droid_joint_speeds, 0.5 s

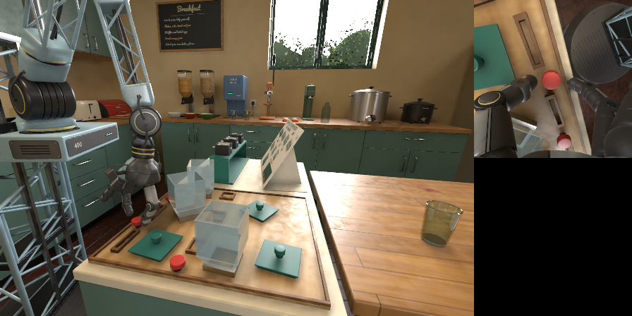R joints 32 33 9 139 -42 20 -127, 395 -194 50, -17 -9 -98, -81 59 8, 51, tips 0 -39 176, 30 125 157, 0 36 178, -30 125 157. Torso joints 495. Base. Camera 651 -780 394, 7 96 -28, 100 -7 1

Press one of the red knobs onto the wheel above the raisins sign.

[-0.04, 0.05, -0.05, -0.01, -0.04, -0.04, 0.04, 0.66, 0.000, 0.000, 0.000, 0.000, 0.000, 0.000, 0.000, 0.000, 0.000, 0.000, 0.000, 0.000, 0.000, 0.000, 0.000, 0.000]
